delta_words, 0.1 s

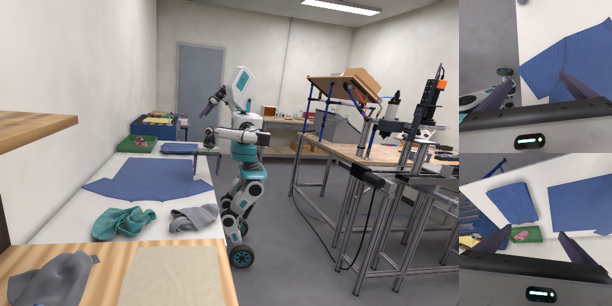R -184 263 1846, -56 82 12, -20 0 -98, 128. L -94 532 1302, -4 100 -2, -95 -5 -32, 128. Base. Camera 1455, 3 29 96, 100 -9 0

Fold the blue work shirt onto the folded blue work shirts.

R right 0 tipaway 0 L right 6 down 14 away 4 tipaway 1 cw 6 tipright 2
